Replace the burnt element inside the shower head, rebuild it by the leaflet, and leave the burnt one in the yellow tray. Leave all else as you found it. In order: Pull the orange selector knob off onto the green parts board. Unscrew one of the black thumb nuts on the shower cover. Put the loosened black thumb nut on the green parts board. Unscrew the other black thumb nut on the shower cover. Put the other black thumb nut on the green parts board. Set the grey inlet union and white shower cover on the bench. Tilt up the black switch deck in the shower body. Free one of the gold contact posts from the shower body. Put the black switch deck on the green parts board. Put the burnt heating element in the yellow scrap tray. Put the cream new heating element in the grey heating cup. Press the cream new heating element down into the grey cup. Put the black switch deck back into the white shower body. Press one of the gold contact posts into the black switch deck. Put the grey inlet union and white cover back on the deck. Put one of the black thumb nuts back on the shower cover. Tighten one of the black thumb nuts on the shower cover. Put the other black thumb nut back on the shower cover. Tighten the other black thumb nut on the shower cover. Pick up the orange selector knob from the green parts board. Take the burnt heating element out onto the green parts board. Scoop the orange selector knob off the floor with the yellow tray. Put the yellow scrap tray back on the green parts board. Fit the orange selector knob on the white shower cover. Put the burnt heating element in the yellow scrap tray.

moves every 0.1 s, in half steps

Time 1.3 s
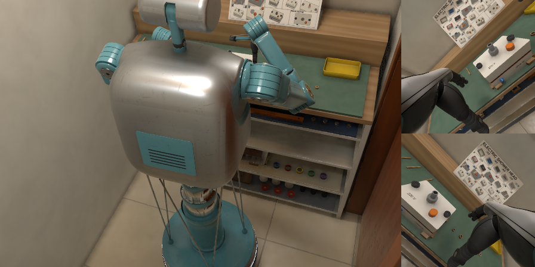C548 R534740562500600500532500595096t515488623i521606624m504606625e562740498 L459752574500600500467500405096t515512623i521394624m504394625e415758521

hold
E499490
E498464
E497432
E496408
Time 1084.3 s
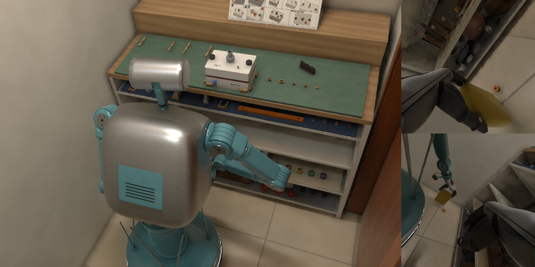C548 R464894532493600505422491562026t515526625i521567625m504567625e545828476 L369947551477597509468501405096t515507624i521396624m504396626e370839488

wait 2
E501501
E515511
E542534
E575561
E602582
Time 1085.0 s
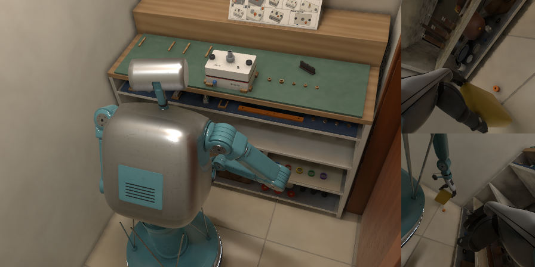C548 R464894532493600505422491562026t515526625i521567625m504567625e545828476 L369947551477597509468501405096t515507624i521396624m504396626e370839488

E612591
E603583
E574560
hold
hold
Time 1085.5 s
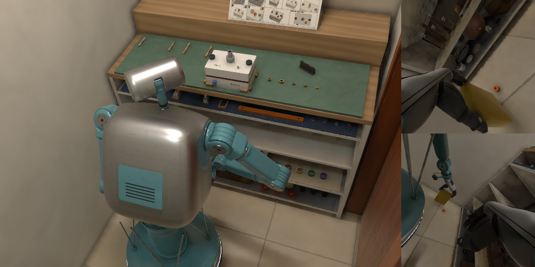C548 R464894532493600505422491562026t515526625i521567625m504567625e545828476 L369947551477597509468501405096t515507624i521396624m504396626e370839488

Lt501477503i499511503m500516501
hold
hold
hold
hold
L505500512
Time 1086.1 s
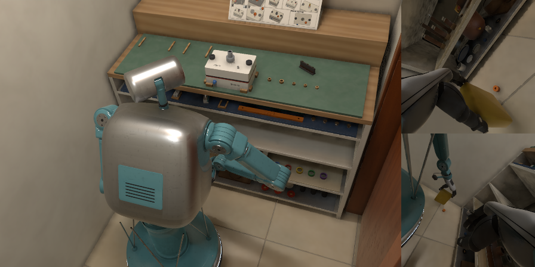C548 R464894532493600505422491562026t515526625i521567625m504567625e545828476 L369947551477597509468501405096t516508624i521395624m504397626e370839488

L511502523501502498500
L518504536
L519506543499502497500
L522506546500502496500t499477503
L520508545
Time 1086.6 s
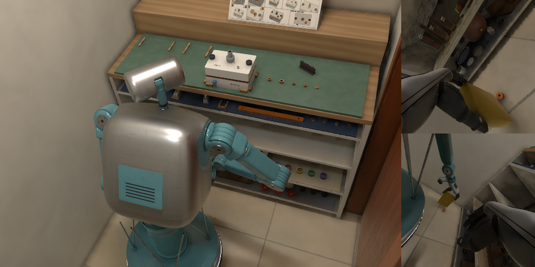C548 R464894532493600505422491562026t515526625i521567625m504567625e545828476 L373949560479597510466502406096t516508624i521395624m504397626e370842494

L520508545502502496500
L520506545502504496500
L519504543
L522504542499502497500
L523506545500502496500
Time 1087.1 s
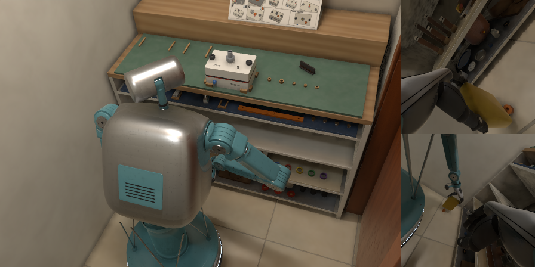C548 R464894532493600505422491562026t515526625i521567625m504567625e545828476 L378950572482598511465504407096t515508624i521395624m504397626e371845503

L522510546t498477503m501515501
L521512548499502497500
L522512546499504497500
L516520537
L511530523
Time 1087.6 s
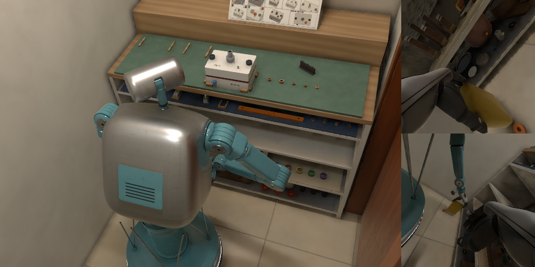C548 R464894532493600505422491562026t515526625i521567625m504567625e545828476 L384954583485598511462504407096t514508624i521396624m504396627e373848517

L505532512
L504526502
L501514498
hold
L500500500
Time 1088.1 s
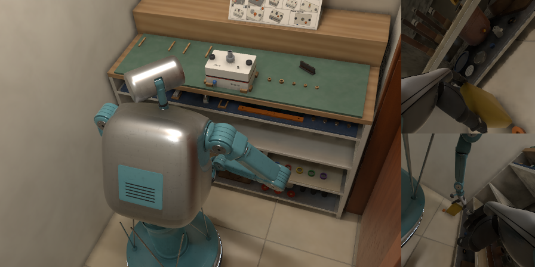C548 R464894532493600505422491562026t515526625i521567625m504567625e545828476 L384959584485598511462504407096t514508624i521396624m504396627e377848527

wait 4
L500502500t501476503
L500504500
L498504499
L498504499
L498504499
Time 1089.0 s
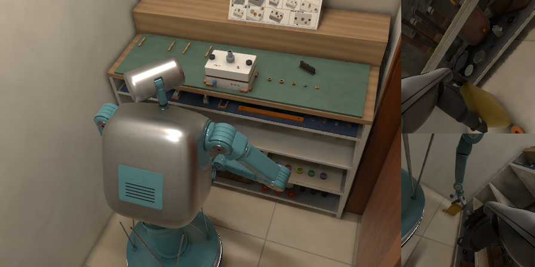C548 R464894532493600505422491562026t515526625i521567625m504567625e545828476 L384960584485598511462504407096t514507624i521395624m504396627e377848529

L499504502
L501504503
L502504501
L500504500
L499504502
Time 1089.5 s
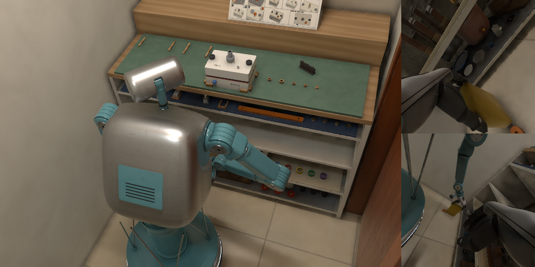C548 R464894532493600505422491562026t515526625i521567625m504567625e545828476 L384961584485598511462505407096t514507624i521395624m504396627e378848532

L499506502
L500506500e507490555
hold
L500500500e499502493
L501500498
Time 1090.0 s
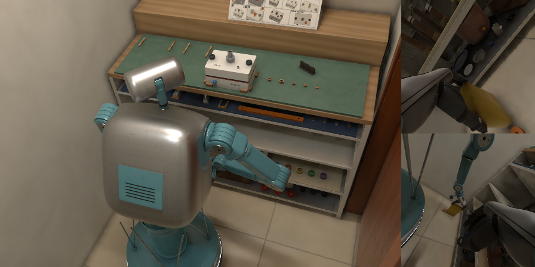C548 R464894532493600505422491562026t515526625i521567625m504567625e545828476 L384962585485598511463504407096t514507624i521395624m504396627e379847540

hold
hold
hold
hold
L499500497498500499500
L499496497
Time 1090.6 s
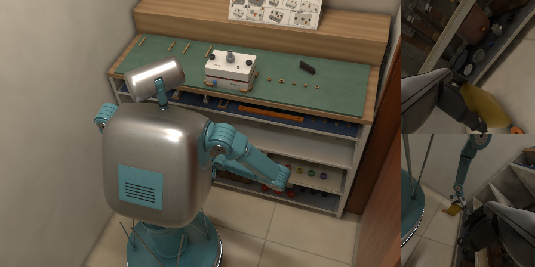C548 R464894532493600505422491562026t515526625i521567625m504567625e545828476 L384962584485598510463504407096t514507624i521395624m504396627e378847537

L498494499498500499500
L499490502499498497500
L496490503499498497500
L497492501
L497492501498500499500
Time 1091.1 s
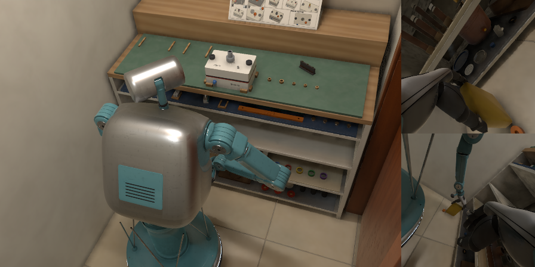C548 R464894532493600505422491562026t515526625i521567625m504567625e545828476 L384960585486599509463503407096t514507624i521395624m504396627e376848529

L499492497499500497500
L500494496499500497500
L499496497499500497500
hold
hold
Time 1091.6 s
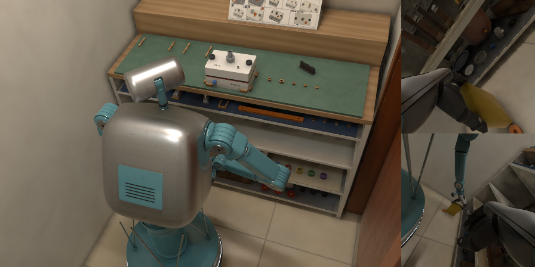C548 R464894532493600505422491562026t515526625i521567625m504567625e545828476 L383959584488599508463503407096t514507624i521395624m504396627e373848526

hold
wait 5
L499500497
L500498496
L498498495
L498498495
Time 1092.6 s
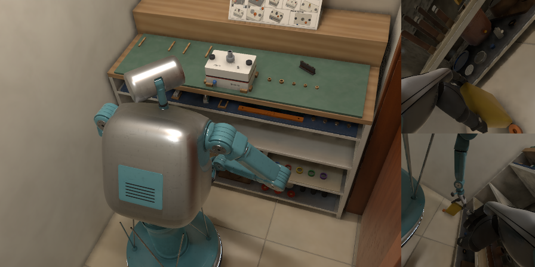C548 R464894532493600505422491562026t515526625i521567625m504567625e545828476 L383959583488599508463503407096t514507624i521395624m504396627e373848525

L498498495t502477503m500516500
L498496495
L497496496
L497496496
L497496496
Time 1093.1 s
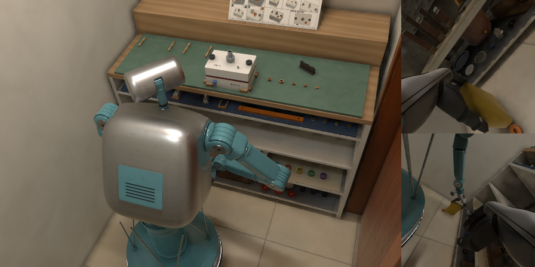C548 R464894532493600505422491562026t515526625i521567625m504567625e545828476 L383958582488599508464503407096t516508624i521395624m504397626e372848522

L498496495t499476503m501515501
L497496496
L498496495
L498496495t498477503
L498496495
